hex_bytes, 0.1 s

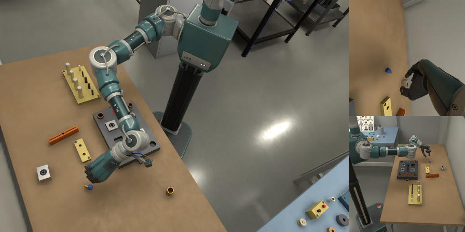R -110 876 310, -55 80 24, -39 0 -92, 16, tips 15 25 124, 16 68 125, 6 44 74, -10 40 66, -21 39 59. Base. Camera 980, 18 81 55, 98 -21 0

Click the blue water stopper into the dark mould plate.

85086585A7B473B79AD3A8027E07FC80080080080080080080D801809800800800800800800
